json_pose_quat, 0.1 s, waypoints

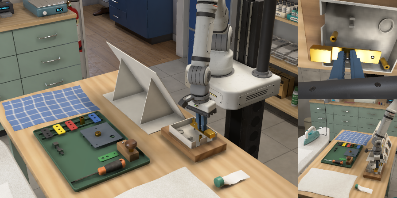R 356 269 78, -10 2 -100, 18 -98 -4, 9. Base. Camera 1240 1314 933, -46 -75 -47, -84 54 -2
{"arm": {"position": [0.356, 0.269, 0.078], "rotation": [0.014, -0.995, -0.090, 0.047], "gripper": 0.009}, "base": [0.000, 0.000, 0.000]}

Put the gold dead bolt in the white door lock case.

{"arm": {"position": [0.353, 0.269, 0.071], "rotation": [0.006, -0.995, -0.095, 0.006], "gripper": 0.000}, "base": [0.001, 0.000, 0.000]}
